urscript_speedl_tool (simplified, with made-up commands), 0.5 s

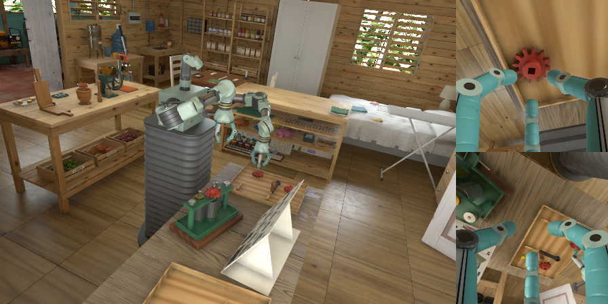R 32 583 1362, 1 100 0, 46 0 89, 46, tips 0 -31 147, 27 15 147, -27 16 146. L 272 828 1598, 0 100 0, -19 0 -98, 43, tips 0 30 146, 25 -15 146, -26 -15 147. Base. Camera 910, 5 43 90, 99 -10 0

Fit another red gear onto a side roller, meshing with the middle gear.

right: speedl(in_tool([0.000, 0.000, 0.000, 0.00, 0.00, 0.00]), a=5)
right: rq_move(172)
right: set_thumb([0.000, 0.000, 0.000])
right: set_index([0.000, 0.000, 0.000])
right: set_middle([0.000, 0.000, 0.000])
left: speedl(in_tool([0.001, 0.002, 0.063, 0.00, 0.00, 0.00]), a=5)
left: rq_move(177)
left: set_thumb([0.000, 0.000, 0.000])
left: set_index([0.000, 0.000, 0.000])
left: set_middle([0.000, 0.000, 0.000])
set_base([0.000, 0.000, 0.000])
